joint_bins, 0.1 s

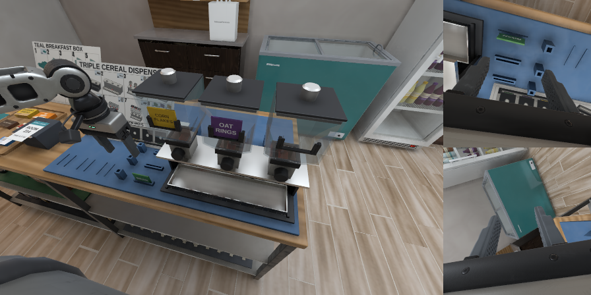R joints 117 76 -74 131 -115 103 -23, 414 -356 460, 77 -35 -53, -49 21 -85, 50. L joints 103 84 -108 115 91 -81 30, 367 376 162, 4 -6 -100, 1 100 -6, 76. Torso joints 488. Base. Head 14 46. Camera 118 20 512, 67 17 -72, 25 -97 0

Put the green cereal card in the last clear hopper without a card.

128 128 128 128 128 128 128 115 121 128 124 135 116 137 138 176 128 128 128 128 128 128
